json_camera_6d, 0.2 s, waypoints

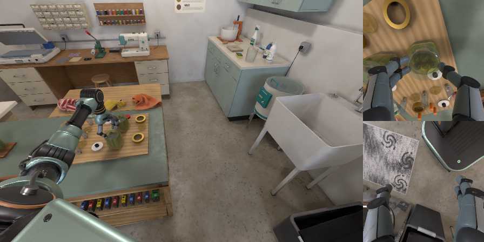R 280 820 515, -2 84 55, -50 -48 72, 126, tips 0 -75 146, 12 74 147, -12 74 147. L -400 59 803, 0 72 69, -32 66 -68, 56, tips 0 38 145, 12 -35 147, -12 -34 146. Base. Camera 1588, 0 -72 -69
{"right": {"position": [0.280, 0.820, 0.515], "rotation": [-0.864, 0.257, -0.433, -0.503, -0.483, 0.717], "gripper": 0.126, "thumb": [0.000, -0.075, 0.146], "index": [0.012, 0.074, 0.147], "middle": [-0.012, 0.074, 0.147]}, "left": {"position": [-0.400, 0.059, 0.803], "rotation": [0.948, 0.218, -0.231, -0.317, 0.656, -0.685], "gripper": 0.056, "thumb": [0.000, 0.038, 0.145], "index": [0.012, -0.035, 0.147], "middle": [-0.012, -0.034, 0.146]}, "base": [0.000, 0.000, 0.000]}

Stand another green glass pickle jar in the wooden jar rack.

{"right": {"position": [0.280, 0.820, 0.515], "rotation": [-0.864, 0.257, -0.433, -0.503, -0.484, 0.716], "gripper": 0.126, "thumb": [0.000, -0.075, 0.146], "index": [0.012, 0.074, 0.147], "middle": [-0.012, 0.074, 0.147]}, "left": {"position": [-0.400, 0.028, 0.775], "rotation": [0.914, 0.284, -0.291, -0.407, 0.629, -0.663], "gripper": 0.040, "thumb": [0.000, 0.005, 0.134], "index": [0.012, -0.008, 0.140], "middle": [-0.012, -0.008, 0.140]}, "base": [0.000, 0.000, 0.000]}
